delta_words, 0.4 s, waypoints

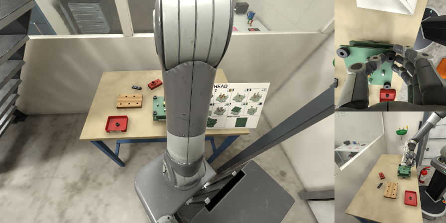R 48 668 475, 0 100 0, 9 0 -100, 23, tips 0 -23 176, 30 15 177, 0 23 178, -30 15 177. Base. Head -36 55. Camera 795, 0 82 57, 100 0 0

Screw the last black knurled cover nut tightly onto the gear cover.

R right 1 down 1 near 1 cw 13 close 15t500506498i500501500m500492498r500500500 B500500500
